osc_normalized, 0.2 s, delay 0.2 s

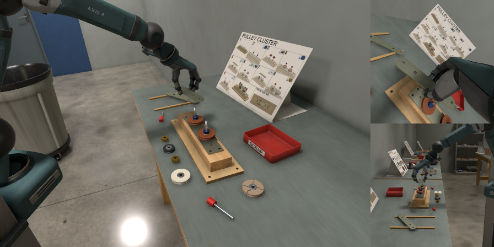R 468 -418 163, 1 1 -100, 66 -75 0, 28, tips 15 25 124, 20 68 125, 4 69 125. Base. Camera -323 -593 505, 84 20 -51, 19 -98 -7

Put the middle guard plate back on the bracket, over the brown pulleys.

[-0.163, -0.094, 0.002, 0.002, -0.004, -0.092, 0.71, 0.000, 0.000, 0.000, 0.000, 0.000, 0.000, 0.000, 0.000, 0.000, 0.000, 0.000, 0.000]
